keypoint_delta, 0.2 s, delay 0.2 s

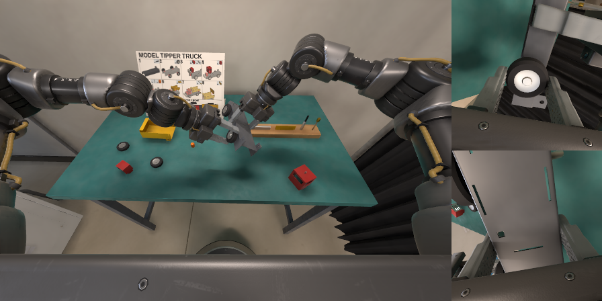R 51 388 419, -57 82 -8, 81 57 11, 70. L 14 359 344, 81 58 10, 57 -82 8, 49. Base. Head 0 52. Camera 533, 0 79 62, 100 0 0

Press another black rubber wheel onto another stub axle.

R500499500508507501492495499 L506505500493507499505491501 B500500500
